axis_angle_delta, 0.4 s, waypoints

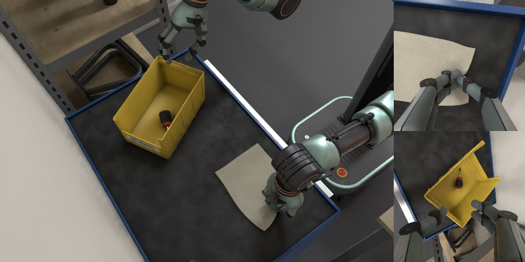R 707 -231 192, 45 4 -89, 88 -18 44, 43, tips 0 -31 145, 12 30 147, -12 30 147. L 707 190 20, 2 0 -100, -4 100 0, 0, tips 0 4 147, 12 -6 148, -12 -6 147. Camera 961 331 878, -21 -44 -87, -83 56 -8

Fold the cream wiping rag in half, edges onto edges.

right position: 0.1 0.0 0.0; gripper: 4.3; index: 0.0 0.0 0.0; middle: 0.0 0.0 0.0
left position: 0.0 0.1 -0.4; rotation: 0.68 0.73 0.06 0.2; thumb: 0.0 -3.3 -2.4; index: 0.0 2.7 -1.5; middle: 0.0 2.6 -1.5
